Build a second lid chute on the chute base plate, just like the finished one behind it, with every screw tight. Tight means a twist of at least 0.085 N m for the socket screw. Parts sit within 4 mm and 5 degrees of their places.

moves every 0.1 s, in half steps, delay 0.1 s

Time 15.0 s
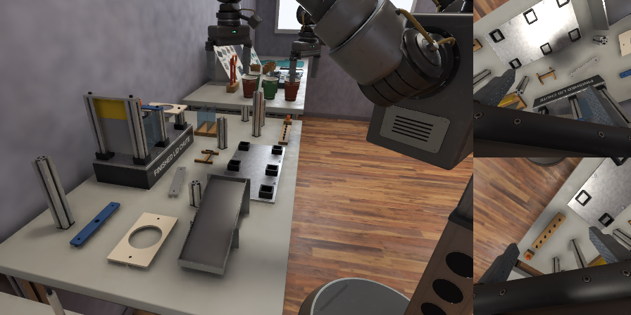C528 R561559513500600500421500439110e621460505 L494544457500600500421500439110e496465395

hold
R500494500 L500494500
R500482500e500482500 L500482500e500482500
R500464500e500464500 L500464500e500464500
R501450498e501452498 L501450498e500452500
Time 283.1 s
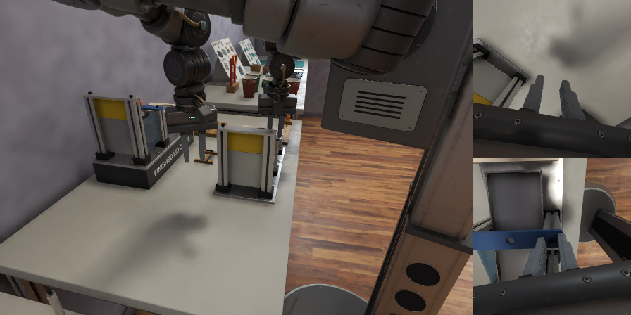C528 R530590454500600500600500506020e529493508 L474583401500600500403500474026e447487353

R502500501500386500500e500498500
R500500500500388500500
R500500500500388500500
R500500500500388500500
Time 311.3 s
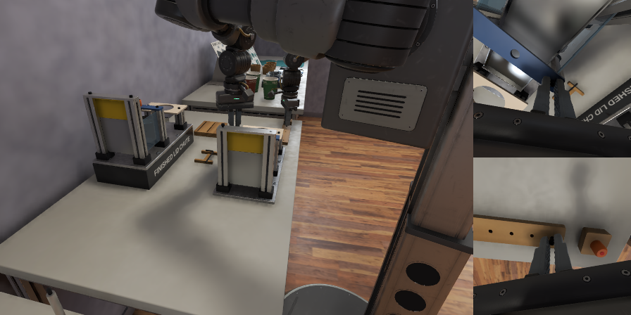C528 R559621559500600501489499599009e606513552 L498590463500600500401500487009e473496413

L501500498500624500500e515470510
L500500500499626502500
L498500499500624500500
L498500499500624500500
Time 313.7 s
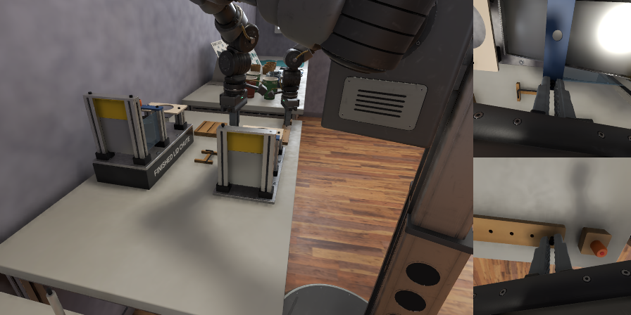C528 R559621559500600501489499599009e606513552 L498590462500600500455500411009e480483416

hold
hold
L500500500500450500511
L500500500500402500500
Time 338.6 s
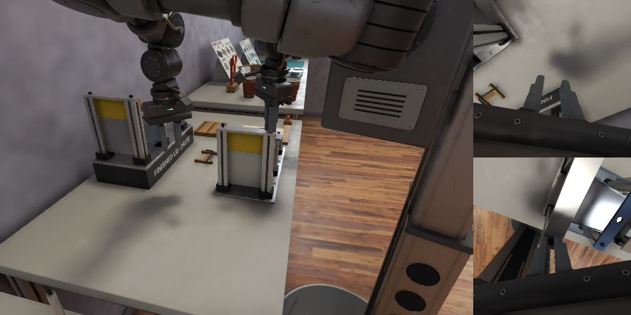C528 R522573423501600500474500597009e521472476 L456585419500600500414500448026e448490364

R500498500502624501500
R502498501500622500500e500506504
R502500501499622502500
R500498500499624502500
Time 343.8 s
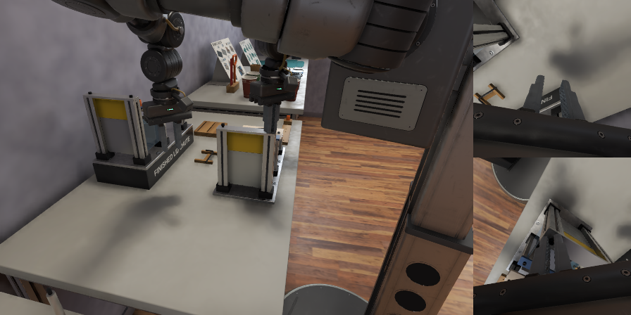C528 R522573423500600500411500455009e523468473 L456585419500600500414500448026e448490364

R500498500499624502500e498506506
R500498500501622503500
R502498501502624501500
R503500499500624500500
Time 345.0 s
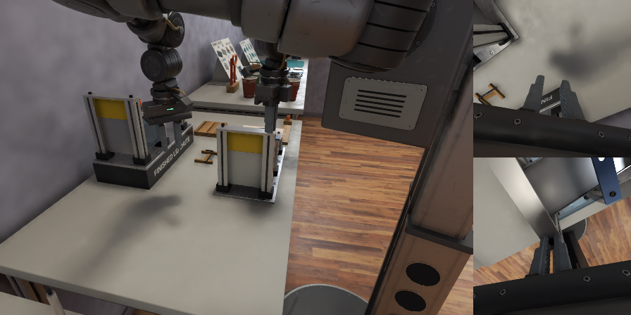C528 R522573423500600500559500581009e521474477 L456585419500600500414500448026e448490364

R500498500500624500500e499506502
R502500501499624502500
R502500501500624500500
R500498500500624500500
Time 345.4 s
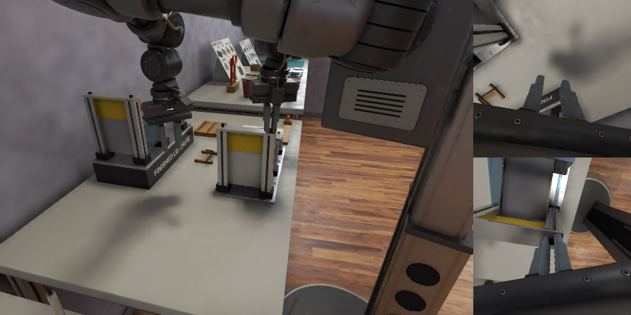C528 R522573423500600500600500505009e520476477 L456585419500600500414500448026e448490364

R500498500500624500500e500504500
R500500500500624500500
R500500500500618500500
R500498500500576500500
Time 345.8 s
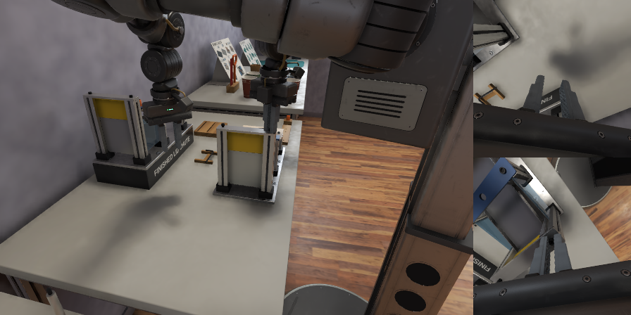C528 R522573423500600500567500426009e520478478 L456585419500600500414500448026e448490364

hold
R500498500500504500500
hold
R501498498500492500512
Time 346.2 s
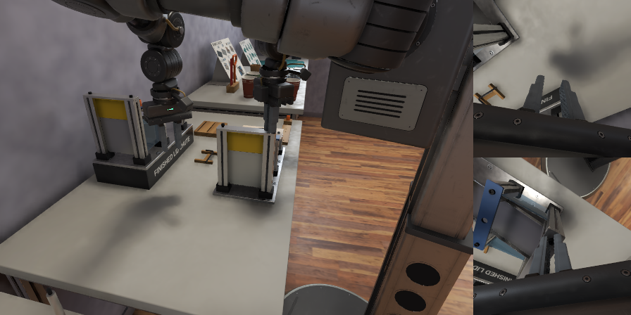C528 R522573423500600500549500413009e520479479 L456585419500600500414500448026e448490364

R501500498500452500500
R502500501500406500500
R502500501500380500500e503486495
R500500500500376500500
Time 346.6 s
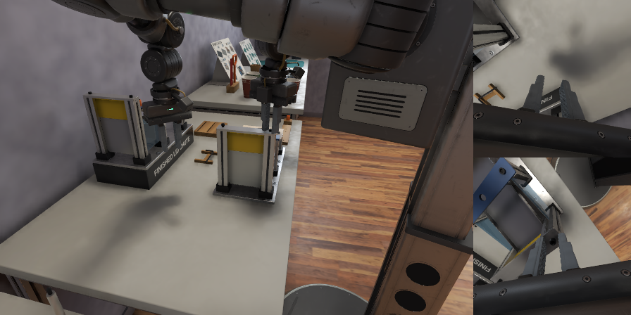C528 R522573423500600500581500442021e520478478 L456585419500600500414500448026e448490364

R500500500500376500500
R500500500500376500500
R500500500500376500500e502488497
R500500500500376500500
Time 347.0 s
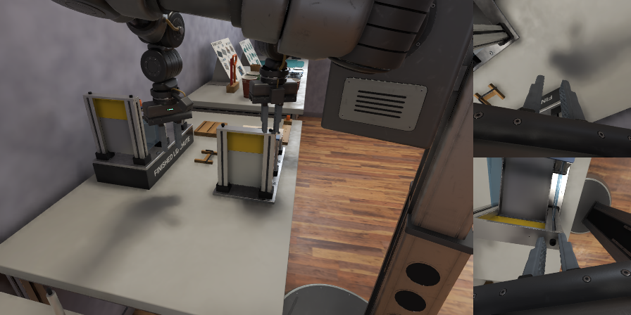C528 R522573423500600500596500527021e520476477 L456585419500600500414500448026e448490364

R502500501500378500500
R502500501500376500500e502488497
R500500500500376500500
R500500500500376500500
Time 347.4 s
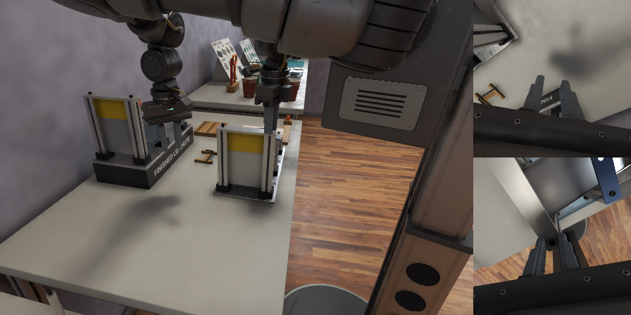C528 R522573423500600501540499592021e521474476 L456584419500600500414500448026e448490364

R501500498500376500500
R500500500500376500500e504488498
R500500500500374500500
R502500501500376500500
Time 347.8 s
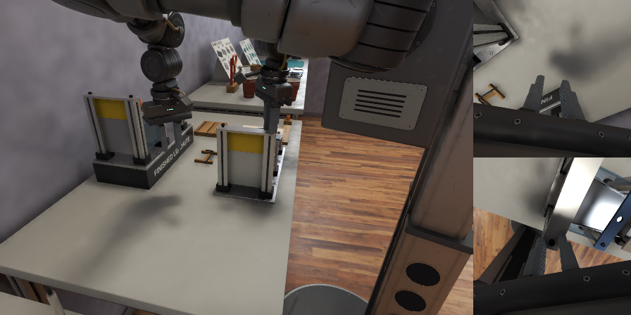C528 R522573423500600500454500589021e521472475 L456585419500600500414500448026e448490364

R502500501500376500500e503488495
R500500500500376500500
R500500500500376500500
R500500500501376498500
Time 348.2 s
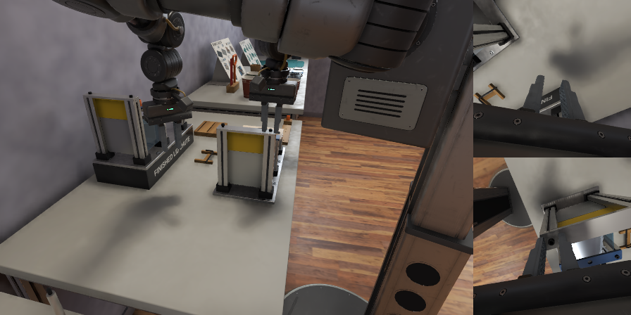C528 R522573423500600500402500521021e522470474 L456585419500600500414500448026e448490364

R500500500501376498500e503488495
R500500500500376500500
R500500500500374500500
R502500501500374500500e503488495
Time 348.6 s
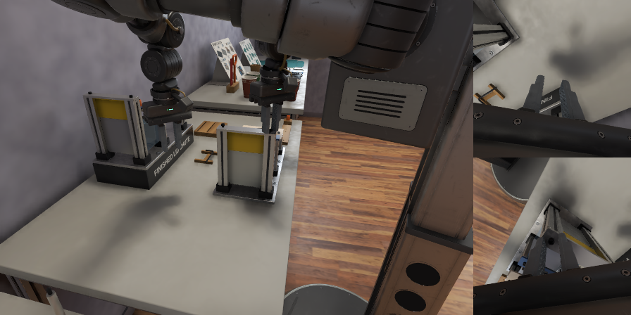C528 R522573423500600500422500437021e523468473 L456585419500600500414500448026e448490364

R500500500500376500500
R500500500500384500479
R500500500500426500500
R502500501500470500500
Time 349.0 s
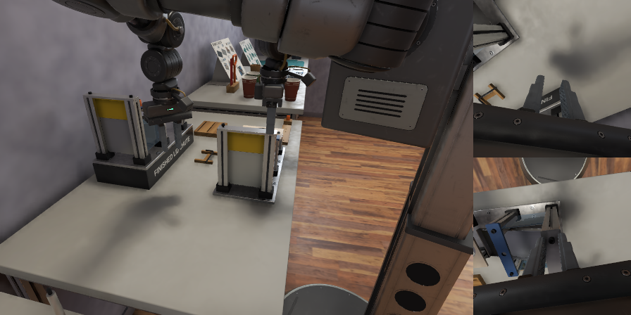C528 R522573423500600500495500400019e523466472 L456585419500600500414500448026e448490364

hold
R500500500500508500500
R500500500501550498500
R500500500500596500500e499504502
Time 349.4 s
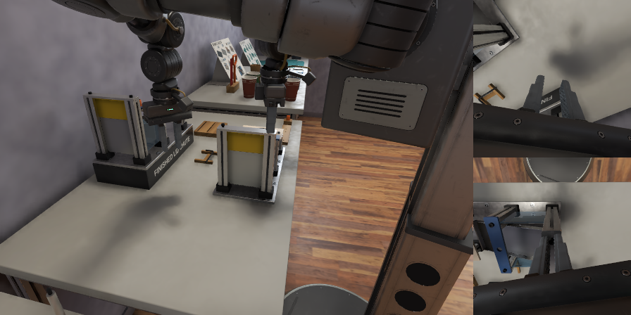C528 R522573423500600500495500400009e523466472 L456585419500600500414500448026e448490364

R500500500500620500500
R500500500500624500500
R500500500500624500500
R500500500500624500500e498506503
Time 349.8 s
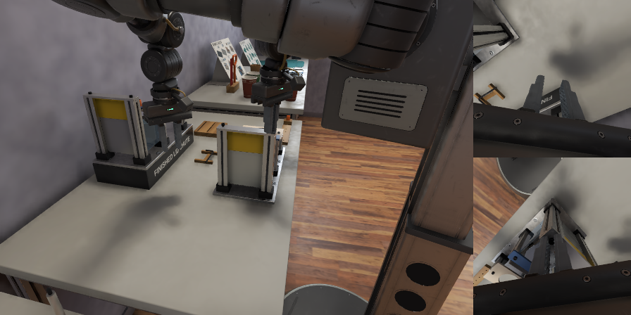C528 R522573423500600500422500437009e523468473 L456585419500600500414500448026e448490364

R500500500500624500500
R500500500500626500500
R500500500499624502500
R500500500500626500500e499506502
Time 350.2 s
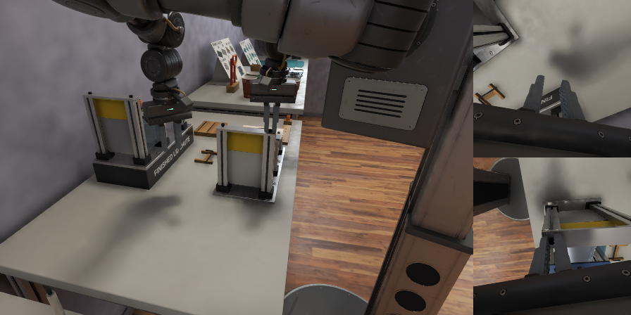C528 R522573423500600500402500521009e522470474 L456585419500600500414500448026e448490364

R502500501500624500500
R501500498500624500500
R501500498500624500500
R500500500500624500500
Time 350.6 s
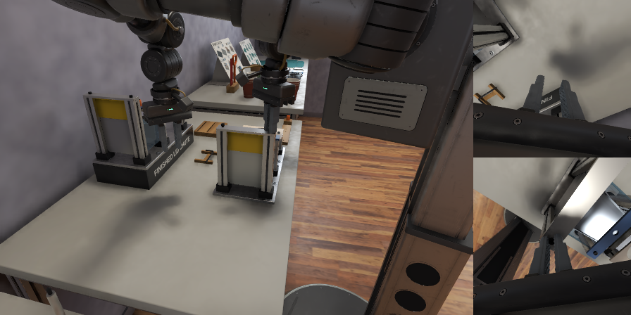C528 R522573423500600500454500589009e522471475 L456585419500600500414500448026e448490364

R500500500500624500500e498506503
R500500500500622500500
R500500500500624500500
R500500500500626500500
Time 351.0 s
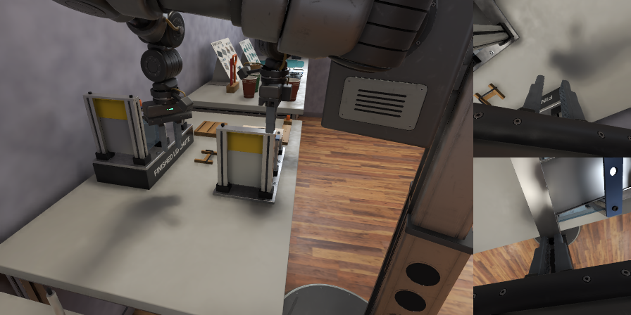C528 R522573423500600500540500592009e521473476 L456584419500600500414500448026e448490364

R500500500500624500500e499506502
R499500502500624500500
R502500501500624500500
R502500501500626500500
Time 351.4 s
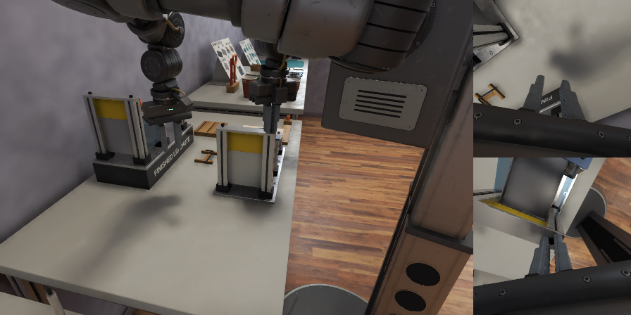C528 R522573423500600500596500527009e521475477 L456585419500600500414500448026e448490364

R500500500502624501500
R500500500500624500500e499504497
R500500500500626500500
R500500500500616500500
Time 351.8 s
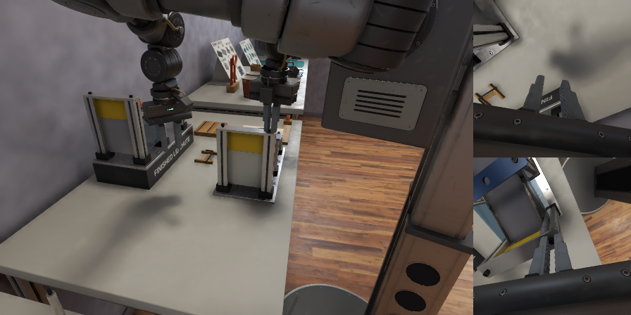C528 R522573423500600500581500442009e520477478 L456585419500600500414500448026e448490364

R500500500500576500500
hold
R500500500500506500500
hold
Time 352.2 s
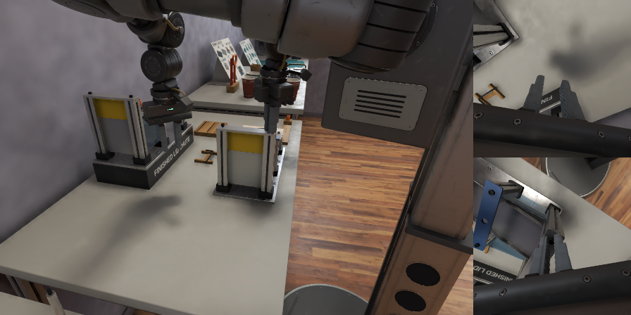C528 R522573423500600500548500412009e520479478 L456585419500600500414500448026e448490364

hold
R500500500500450500511
R500502500500402500500
R500502500500378500500e502488497
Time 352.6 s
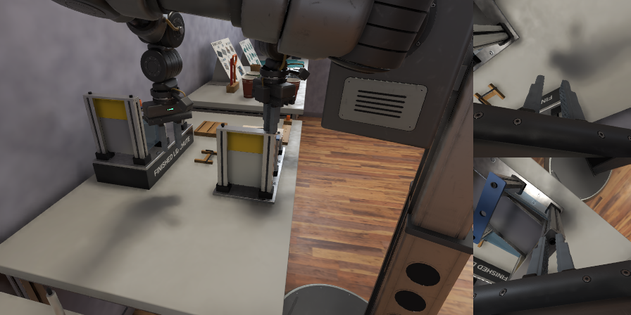C528 R522573423500600500566500425019e520479478 L456585419500600500414500448026e448490364

R502502501500376500500
R502502501500376500500
R502502501500378500500
R500502500500378500500e502488494
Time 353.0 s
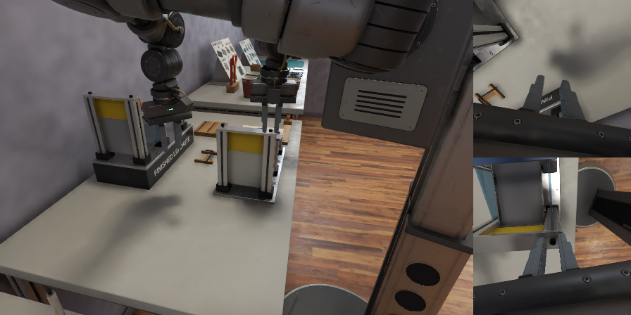C528 R522573423500600500600500503020e520477478 L456585419500600500414500448026e448490364

R500502500500376500500
R500502500500376500500
R500502500500376500500
R499502502500376500500e504488493
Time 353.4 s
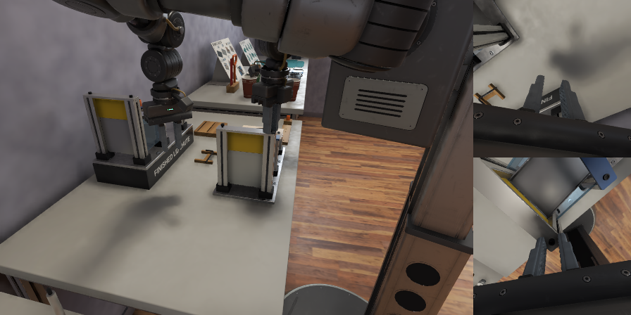C528 R522573423500600500562500579020e521475477 L456585419500600500414500448026e448490364

R499502502500376500500
R498502499500378500500
R498502499500376500500
R500502500500376500500
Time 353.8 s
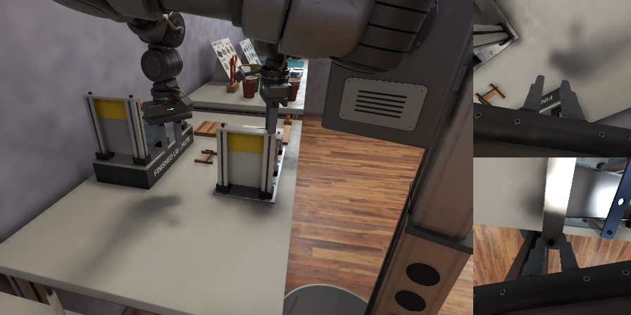C528 R522573423500600501478500598020e521472476 L456585419500600500414500448026e448490364

R502502501500376500500e503488495
R503502499500376500500
R500502500500378500500
R500502500500376500500
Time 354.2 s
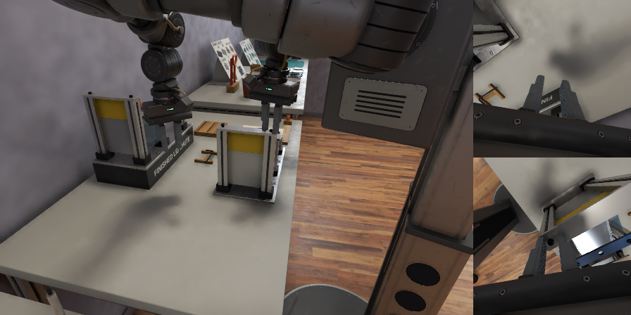C528 R522573423500600500411499545020e522470474 L456585419500600500414500448026e448490364

R500502500500376500500e502490497
R502502501501378498500
R502502501501376498500
R500502500500376500500e503490495
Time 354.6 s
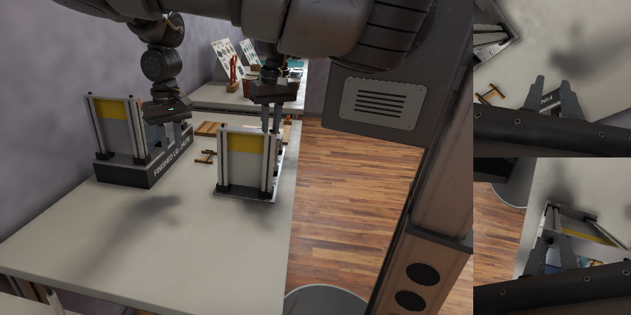C528 R522573423500600501408500460020e522468473 L456585419500600500414500448026e448490364

R500502500500376500500
R500502500500378500500
R498502499500386500480
R500502500500424500500
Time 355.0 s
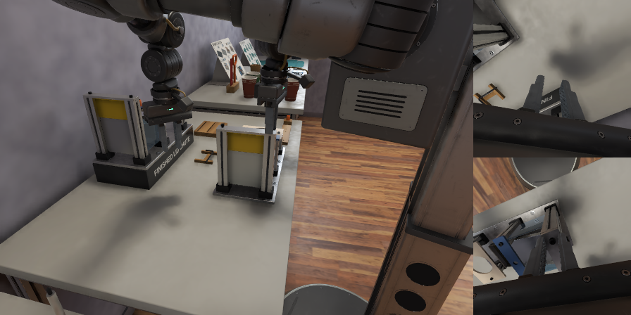C528 R522573423500600500472500404020e523467472 L456585419500600500414500448026e448490364

R500502500500470500500
hold
hold
hold
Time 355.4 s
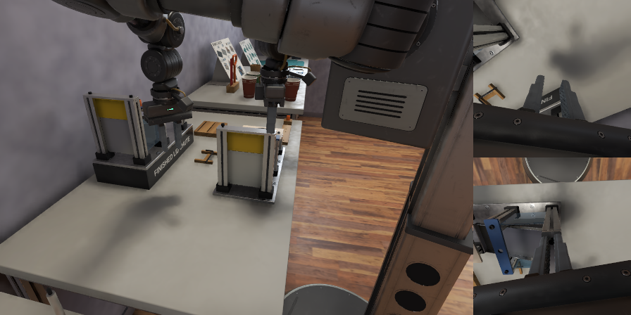C528 R522573423500600500495500400009e523466472 L456585419500600500414500448026e448490364

R500502500500508500500
R500502500500546500500e499500502
R500502500500590500500
R500502500500612500500
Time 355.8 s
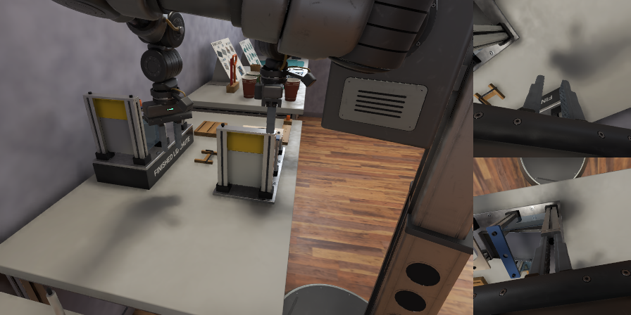C528 R522573423500600500475500403009e523466472 L456584419500600500414500448026e448490364

R499502502500618500500
R499502502500618500500e497506508
R500502500500618500500
R500502500500618500500
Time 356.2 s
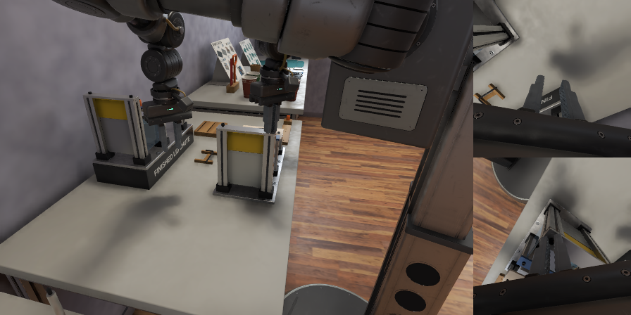C528 R522573423500600500412500453009e523468473 L456584419500600500414500448026e448490364

R500502500500618500500
R500502500500618500500e498508503
R500502500500618500500
R500502500500616500500
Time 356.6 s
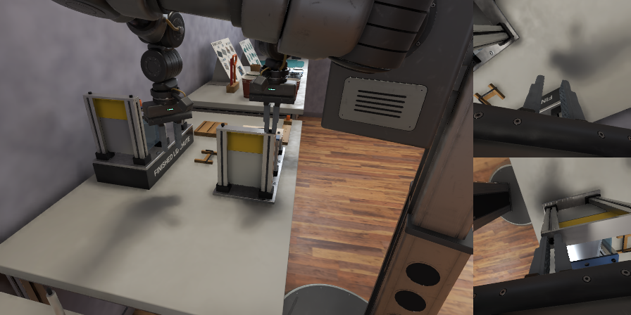C528 R522573423500600500406500534009e522470474 L456585419500600500414500448026e448490364

R500502500500618500500
R500502500500618500500e496508502
R499502502500618500500
R499502502500618500500
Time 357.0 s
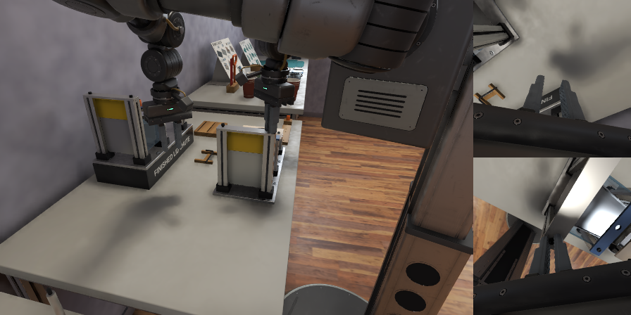C528 R522573423500600500462500593009e521472475 L456584419500600500414500448026e448490364

R499502502500618500500
R499502502500618500500e499508502
R499502502500618500500
R500502500500616500500
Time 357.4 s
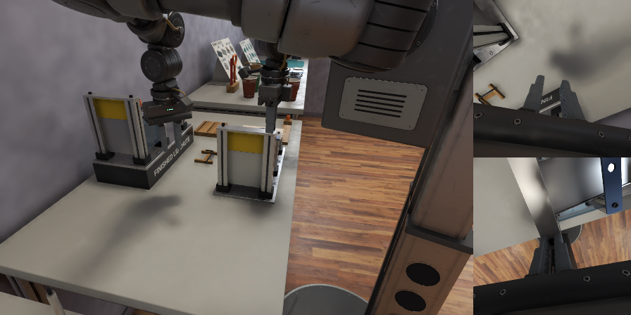C528 R522573423500600500543500590009e521474477 L456585419500600500414500448026e448490364

R500502500500616500500
R500502500500616500500
R500502500500618500500e497506501
R500502500500618500500
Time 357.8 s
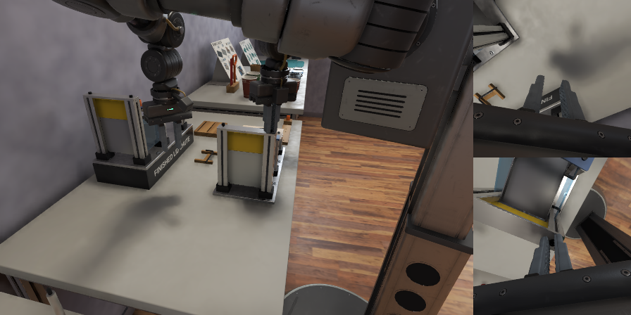C528 R522573423500600500596500529009e520476477 L456584419500600500414500448026e448490364

R500502500500610500500
R498502499500570500500
R498502499500528500500
hold
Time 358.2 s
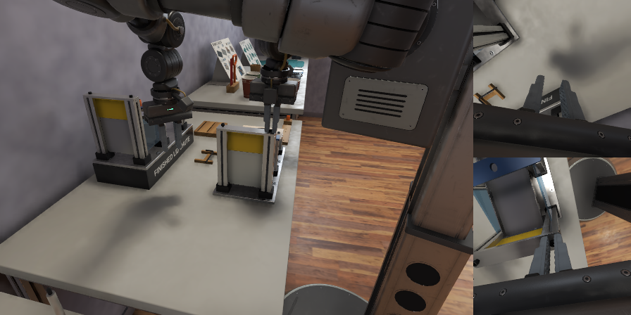C528 R522573423500600501595500468009e520477477 L456584419500600500414500448026e448490364

hold
hold
hold
R498502499499500502518
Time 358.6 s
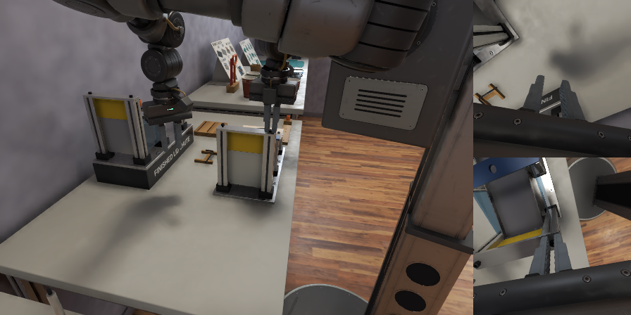C528 R522573423500600501595500467008e520477477 L456584419500600500414500448026e448490364

hold
hold
hold
R500502500500500500500
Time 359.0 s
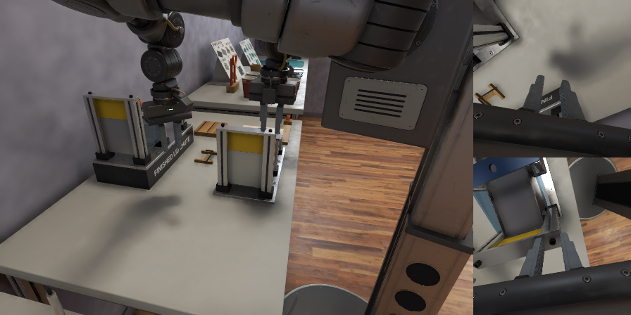C528 R522573423500600500594500467027e520477477 L456585419500600500414500448026e448490364

hold
R502492501
R501474503
R501466510500498500514 L508494503500502500500
R503474525 L520484506500506500500
